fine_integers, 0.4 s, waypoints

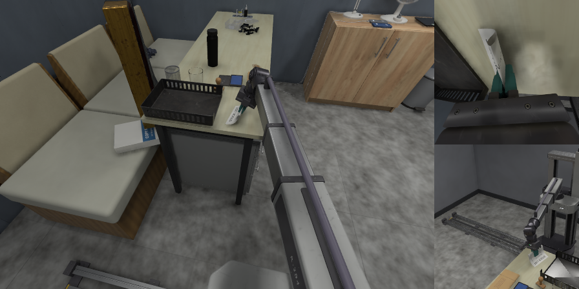R 793 232 795, 5 29 -96, -17 -94 -29, 2. Camera 32 187 1379, 66 14 -74, 21 -98 0
79304,23151,79501,-28324,2486,-359,178

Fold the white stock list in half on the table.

79306,23172,79529,-28341,2491,-355,4178
